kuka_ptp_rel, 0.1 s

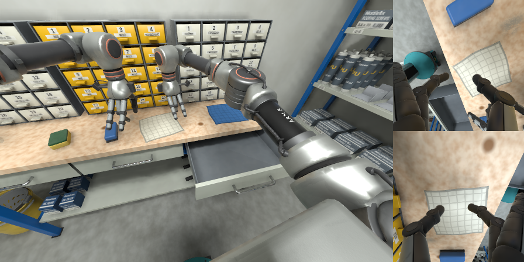R joints 98 10 -91 36 -85 97 19, 717 -118 950, 0 0 -100, -99 -13 0, 46, tips 0 -37 145, 23 103 129, 0 26 147, -23 103 129. L joints 113 12 -113 56 -61 89 12, 645 70 1002, -1 0 -100, 89 -46 -1, 45, tips 0 37 145, 23 -102 129, 0 -26 147, -23 -102 129. Torso joints 571. Base. Camera 129 -29 1309, 70 -26 -66, -35 -94 0

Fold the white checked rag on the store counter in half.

R: PTP_REL {A1 -0.25, A2 -0.11, A3 -0.06, A4 -0.19, A5 -0.08, A6 -0.26, A7 -0.09}
R: GRIP(34.6)
R: SET_middle({middle_x 0.0, middle_y -3.3, middle_z -0.5})
L: PTP_REL {A1 -0.64, A2 -0.96, A3 -0.44, A4 -1.77, A5 0.20, A6 -0.30, A7 3.03}
L: GRIP(34.0)
L: SET_thumb({thumb_x 0.0, thumb_y 1.4, thumb_z -0.4})
L: SET_middle({middle_x 0.0, middle_y 3.1, middle_z -1.0})
